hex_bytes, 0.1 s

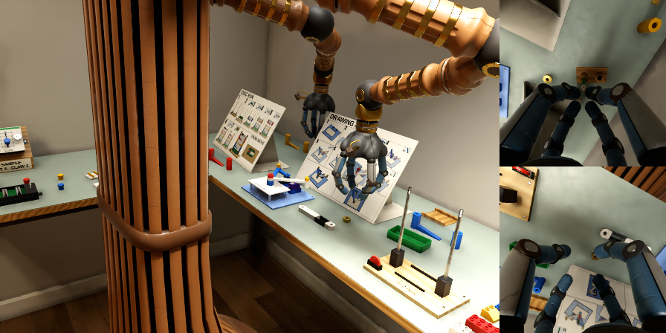R 343 504 1164, 0 100 0, -18 0 98, 60, tips 0 -40 179, 39 0 179, 0 40 179, -40 0 179. L 300 507 1734, -2 100 -2, -12 2 99, 18, tips 0 19 179, 19 0 178, 0 -18 179, -19 0 178. Base. Camera 652, 1 36 93, 100 -4 0

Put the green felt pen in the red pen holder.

800800800800800800B0F8008008008008008008008008008008008007F87F78578007FE808E86800800800800800800800800800800800800800800800
